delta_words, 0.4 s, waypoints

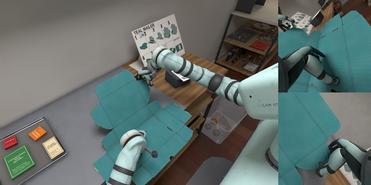R 24 581 677, 7 100 -5, -80 8 60, 26, tips 13 13 90, 13 66 91, 5 37 62. L 11 712 417, 0 100 2, -19 2 -98, 53, tips 17 7 103, 14 -80 106, 5 -37 63. Base. Camera 1575, 0 68 73, 100 0 0

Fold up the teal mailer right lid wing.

R right 0 close 1t500500500i500500500m500500500 L right 1 up 5 tipaway 0 close 8t501496501i499506501m500500500 B500500500
